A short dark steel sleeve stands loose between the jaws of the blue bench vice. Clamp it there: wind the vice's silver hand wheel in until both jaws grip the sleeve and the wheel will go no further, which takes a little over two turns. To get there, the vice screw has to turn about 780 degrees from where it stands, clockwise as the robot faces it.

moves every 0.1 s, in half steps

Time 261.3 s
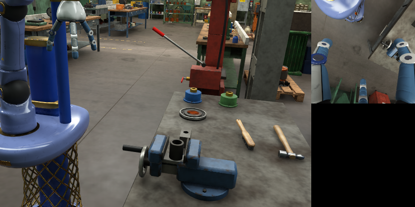C520 R433544491500600500598500481142t500418647i571541647m429541647e372517530

hold
R513512502496500498500
R532532506489498493500
R551550513483496487500
R561562519478496483500
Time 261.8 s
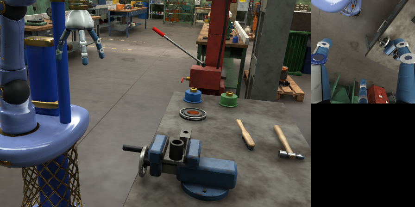C520 R440551492504600493598494482142t500418647i571541647m429541647e370517533

R564570519477496479500
R565574518478494476500
R562576516479494473500
R556576515481492469500
R551574513483492466500
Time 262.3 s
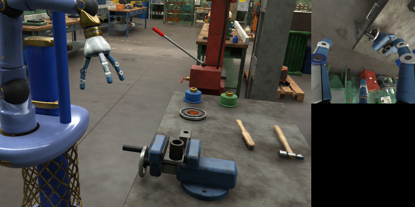C520 R459573496529592474594468492142t500418647i571541647m429541647e365516540

R545574512485492465500
R542574511490492464500
R540572511492492465500
R536570508496492463500
R529570505498492463500
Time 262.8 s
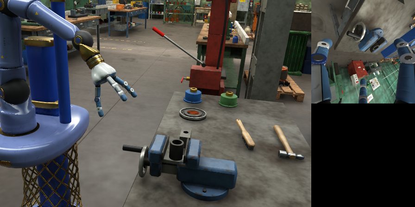C520 R471593499558576470580439501142t500418647i571541647m429541647e363516543

R521564503504494465500
R517556501505494466500
R515552498505496466500
R513556499509496466500e542506469
R508556505513496468500e551508468
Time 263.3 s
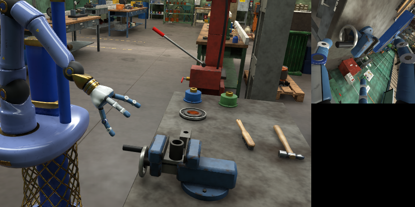C520 R476607499579557477558419499142t500418647i571541647m429541647e369516536

R504552510513496468500
R497540502512498474500
R497528499509498480500
R498518501506498487500
hold
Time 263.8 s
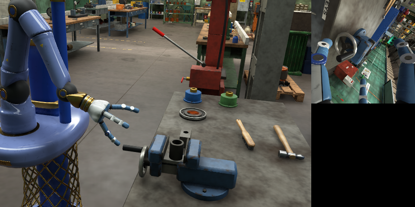C520 R476615500589543483542410492142t500418647i571541647m429541647e381519529

R500502500
hold
hold
R505502497499500491500
R513506494497500483500
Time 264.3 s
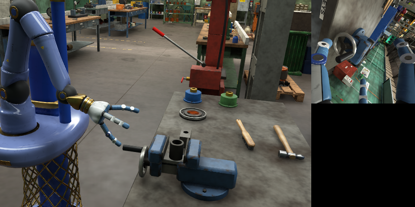C520 R477616500591539482538408493142t500418647i571541647m429541647e383520528

R519508493495500477500
R519504493495500473500
R513502494494502471500
R508500495494500471500
R504498495495500470500
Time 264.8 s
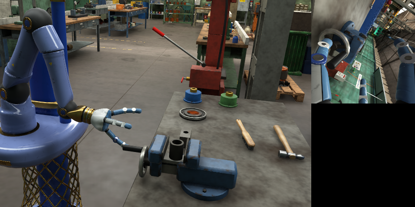C520 R481616498597515481515401498142t500418647i571541647m429541647e397528519

R500496493495500470500
R500486486495500477500
R500476474496500486500
R495472465
R491474456
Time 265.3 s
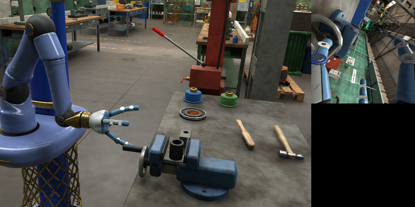C520 R481611491598500481500400500142t500418647i571541647m429541647e401532513

R490484445
R490500438
R489518436
R487532442
R491544456e526538463
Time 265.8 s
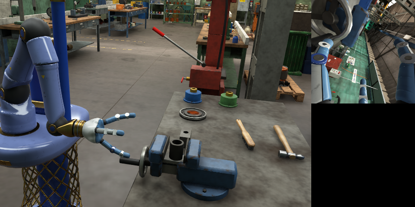C520 R478614476598500481500400500142t500420647i571541647m429541647e399535506

R497556469e536546466
R501564490t500496499
R500566504
R505560523t500495498
R511554540t500495498
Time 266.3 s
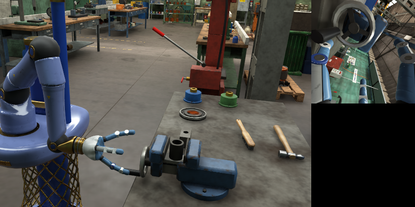C520 R478630477598500480500400501142t500419647i571541647m429541647e409548497

R510538555
R510522562t500496498
R510502565
R512488565
R514472557t500499499e503472538
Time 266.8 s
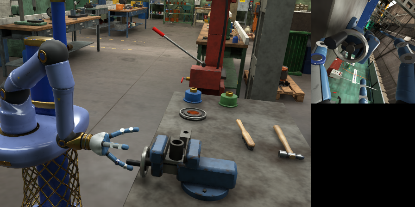C520 R481632492598500480501400501142t500414645i571541647m429541647e414551501

R512458546e492460540
R510446531t500502501e475450536
R509436515t500504502
R504432500t500506503
R501434483t500508504
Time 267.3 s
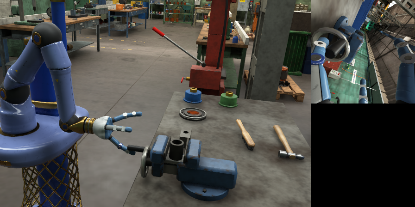C520 R483617496598501481501400501142t500413644i571541647m429541647e407538510

R496444467t500508504
R493458455t500508503
R491476447t500506502
R488494439
R489514436
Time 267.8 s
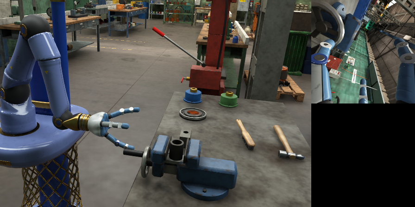C520 R481610483598500481500400500142t500423648i571541647m429541647e398532509

R492530441t500499500
R495546454t500497499
R499560468e537550461
R500564486t500494498
R502564503t500493498
